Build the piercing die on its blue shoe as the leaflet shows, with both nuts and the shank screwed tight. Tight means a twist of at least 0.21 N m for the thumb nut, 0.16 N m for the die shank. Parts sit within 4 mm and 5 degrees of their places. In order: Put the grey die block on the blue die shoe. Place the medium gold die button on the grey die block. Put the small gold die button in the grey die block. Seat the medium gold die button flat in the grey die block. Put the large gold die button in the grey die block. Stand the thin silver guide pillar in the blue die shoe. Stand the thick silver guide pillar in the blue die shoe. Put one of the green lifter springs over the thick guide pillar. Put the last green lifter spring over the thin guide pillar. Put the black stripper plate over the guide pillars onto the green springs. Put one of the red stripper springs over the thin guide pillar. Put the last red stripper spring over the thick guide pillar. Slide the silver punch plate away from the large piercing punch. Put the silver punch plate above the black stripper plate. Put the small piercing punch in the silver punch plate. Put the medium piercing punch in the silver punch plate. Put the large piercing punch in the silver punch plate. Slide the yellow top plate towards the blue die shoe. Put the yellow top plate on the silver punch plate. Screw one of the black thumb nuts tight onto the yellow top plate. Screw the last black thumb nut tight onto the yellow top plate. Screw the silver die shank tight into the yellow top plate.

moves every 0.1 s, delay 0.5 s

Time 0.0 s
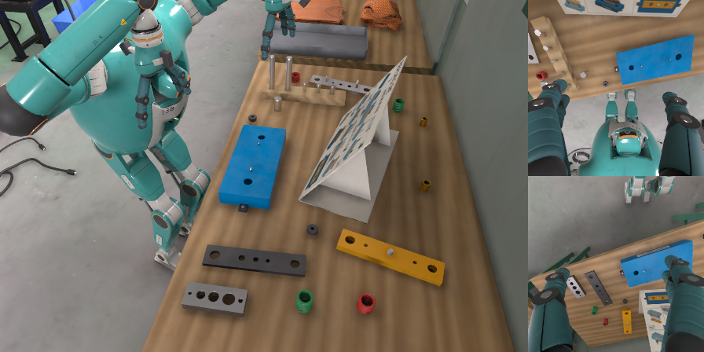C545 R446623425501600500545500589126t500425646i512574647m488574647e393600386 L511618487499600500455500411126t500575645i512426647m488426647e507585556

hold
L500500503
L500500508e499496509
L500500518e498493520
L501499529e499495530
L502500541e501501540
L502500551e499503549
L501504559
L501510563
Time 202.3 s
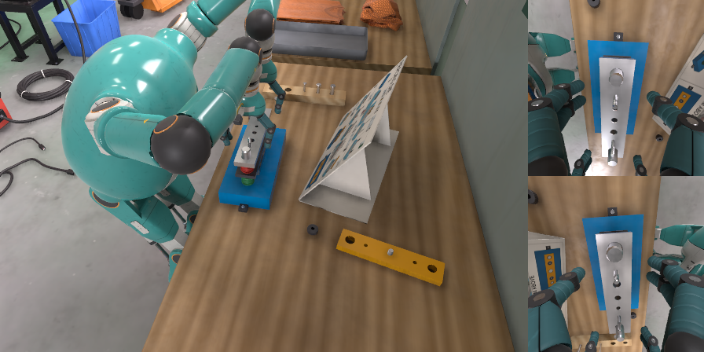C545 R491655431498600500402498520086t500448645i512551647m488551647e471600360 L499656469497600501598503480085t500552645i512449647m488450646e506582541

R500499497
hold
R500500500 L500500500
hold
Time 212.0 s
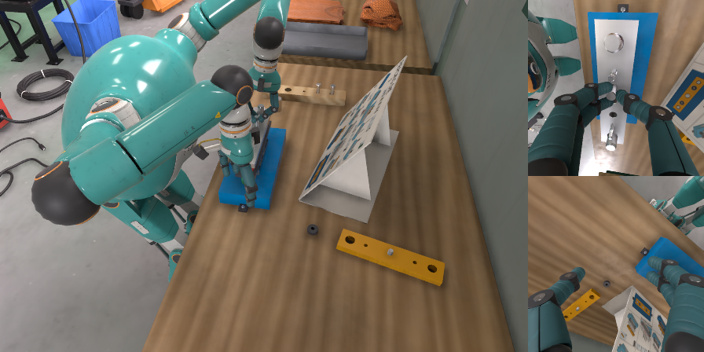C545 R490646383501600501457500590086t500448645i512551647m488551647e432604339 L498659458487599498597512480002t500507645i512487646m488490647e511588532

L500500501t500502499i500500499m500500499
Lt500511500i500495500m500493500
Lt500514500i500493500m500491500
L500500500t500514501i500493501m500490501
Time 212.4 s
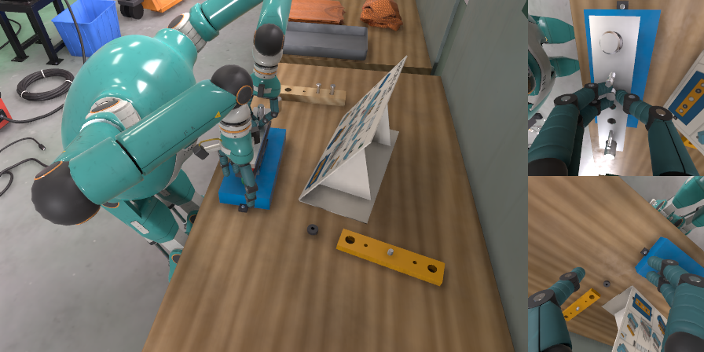C545 R490645384501600501457500590086t500448645i512551647m488551647e432604339 L498661458487599497597512480002t500507645i512487646m488489647e511589532

Lt500512501m500494500
L500500500t500509501i500498500m500498500
L500497500t500507501
L500492500t500500501
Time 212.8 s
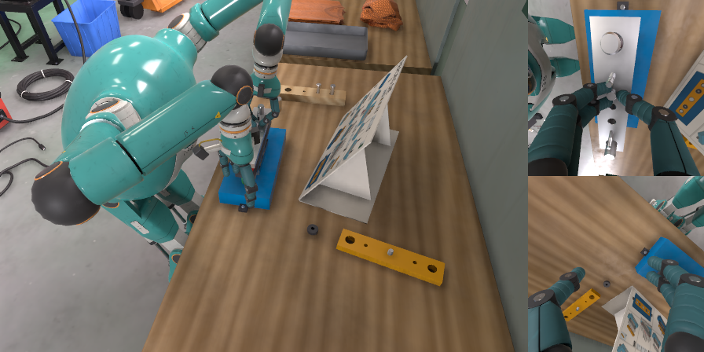C545 R490646383501600501457500590086t500448645i512551647m488551647e432604339 L498661458487599498597512480012t500514644i512484646m488485646e511589532

L498489500t500496500
L496491500
L490495501
L485499503
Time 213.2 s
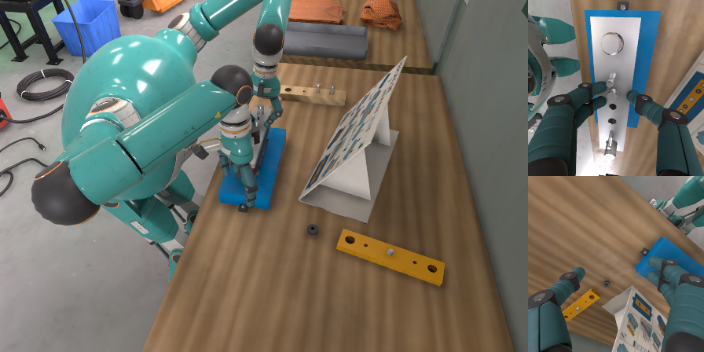C545 R490646383501600501457500590086t500448645i512551647m488551647e432604339 L498661458487599498597512480029t500525645i512480647m488480647e511589532

L486500503
L489501502
hold
L498501500
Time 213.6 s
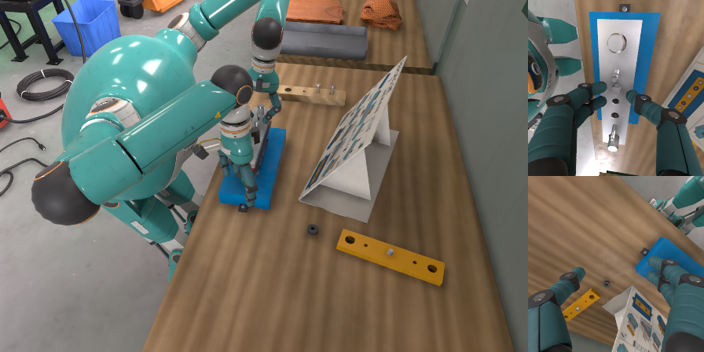C545 R490645384501600501457500590086t500448645i512551647m488551647e432604339 L496657458487599497597512480025t500522645i512480646m488480647e510587533

L498501500500500501500
Lt500497500e498497501
hold
Lt500496500
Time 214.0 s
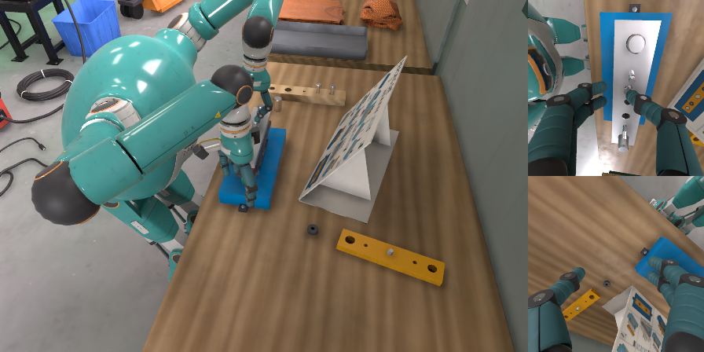C545 R490645384501600501457500590086t500448645i512551647m488551647e432604339 L492657459487599497597512480026t500523646i512480646m488480647e509586533

Lt500495499
L498502500
L496503501t500495499
L496504501t500494499
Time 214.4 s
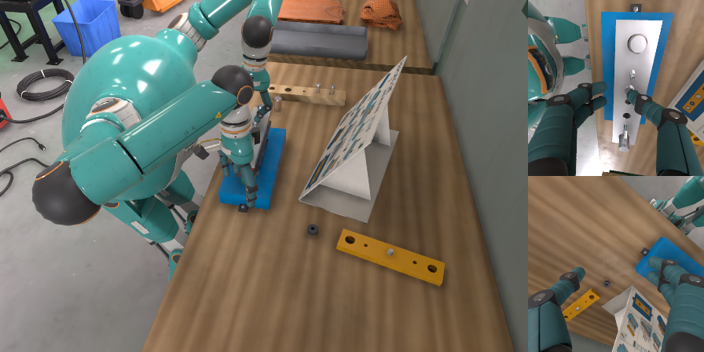C545 R490646384501600501457500590086t500448645i512551647m488551647e432604339 L492657459487599497597512480027t500524646i512480646m488480647e509585533

L497506501
L497509501
L497510501t500494498
L497512501
L496513501t500495499
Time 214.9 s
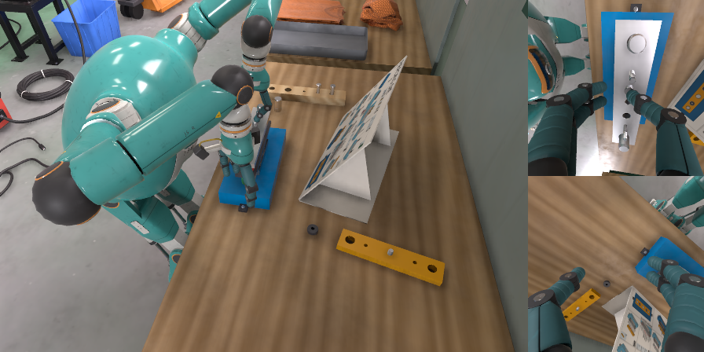C545 R490646383501600501457500590086t500448645i512551647m488551647e432604339 L491657459487599497597512480026t500523646i512480646m488480647e508585533

hold
hold
L495509502t500497501
L495506502
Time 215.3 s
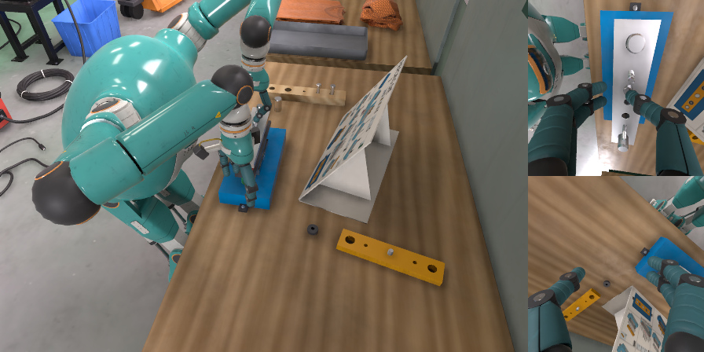C545 R490646384501600501457500590086t500448645i512551647m488551647e432604339 L492658459489599496598510480024t500521645i512480646m488480647e508585533

L495502502t500497501
L496498501t500496501
L497495501
L497494501
Lt500498499
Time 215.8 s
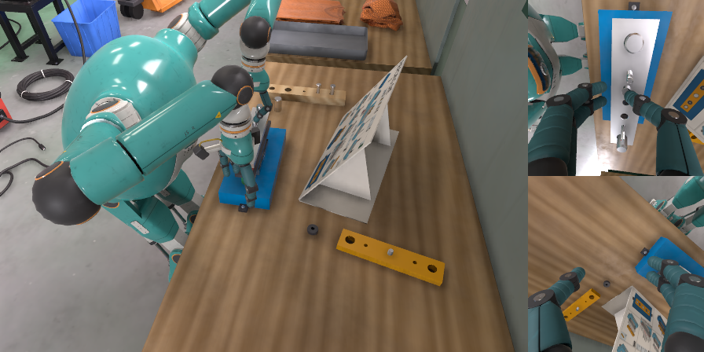C545 R490646384501600501457500590086t500448645i512551647m488551647e432604339 L492658459489599496598510480024t500520644i512480646m488480647e508585533

L500499500t500502499
Lt500503500
hold
Lt500496500i500504500m500504500
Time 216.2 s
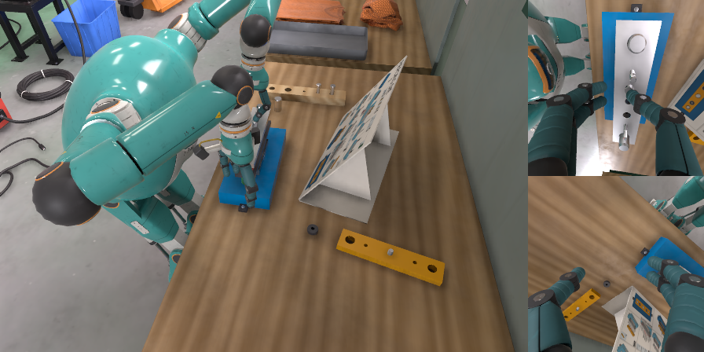C545 R490646383501600501457500590086t500448645i512551647m488551647e432605339 L491656459487599497597512480024t500521646i512480646m488480647e508585533

L502500499500500499500t500495500m500505500
L503501499500500498500t500495500i500504500m500505500
L505502499501500497500t500495500i500505500m500505500
L507502499501500496500t500495500m500505500
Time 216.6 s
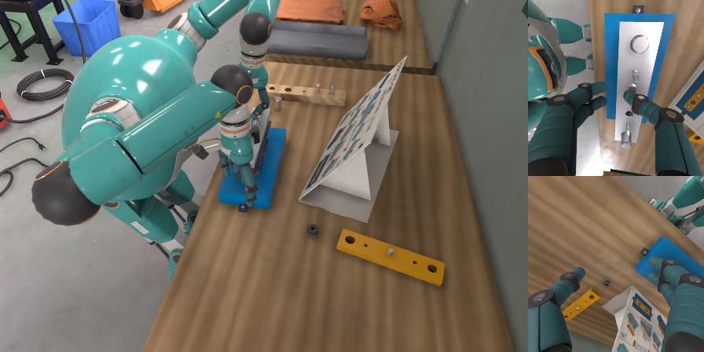C545 R490645383501600501457500590086t500448645i512551647m488551647e432604339 L490655459487599497597513480023t500520645i512480646m488480647e508584534

L509502498501500496500t500495500i500504500m500505500
L509502498501500495500t500495500i500505500m500505500
L509503498501500495500t500495500m500505500
L507503498501500496500t500495500i500505500m500505500
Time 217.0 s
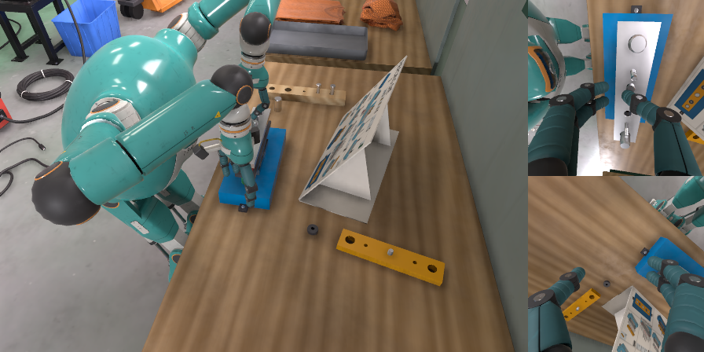C545 R490645384501600501457500590086t500448645i512551647m488551647e432604339 L491656459488599497597511480015t500516646i512483646m488484647e508584533

L505502499501500497500i500505500m500505500
L503501499i500505500m500504500
L501500500500500499500i500501500m500501500
Lt500491496i500506497m500507497
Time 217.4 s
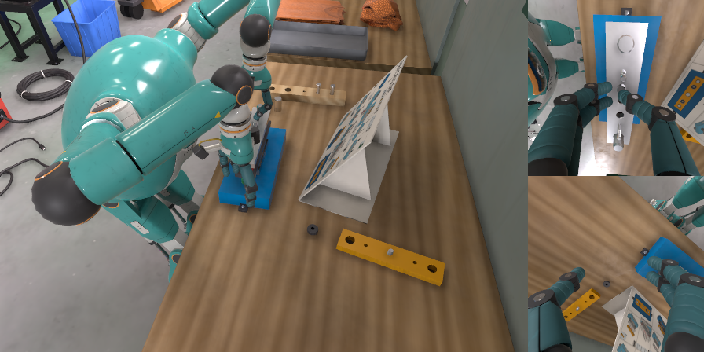C545 R490645384501600501457500590086t500448645i512551647m488551647e432604339 L495656458494600499598505480005t500510646i512487646m488489647e508583531

L500500500t500481489i500514493m500515492
Lt500472481i500522488m500523487
Lt500472480i500522487m500523486
L498500500t500474481
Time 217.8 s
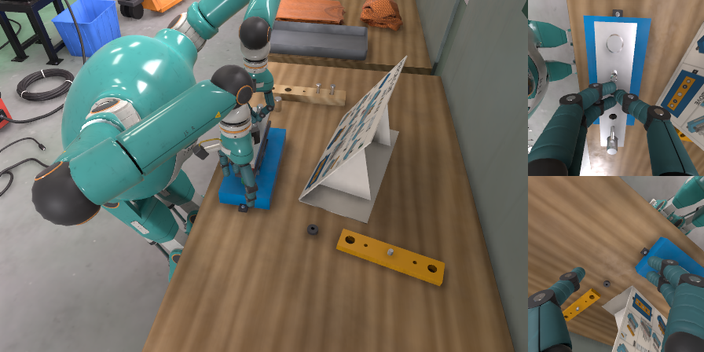C545 R490645383501600501457500590086t500448645i512551647m488551647e432604339 L497657458499600500598501480000t500506646i512493647m488494647e507583530

L496500500t500479485i500517490m500519489
L495501501t500479484i500518490m500519489
L495503501t500478484
L497503500
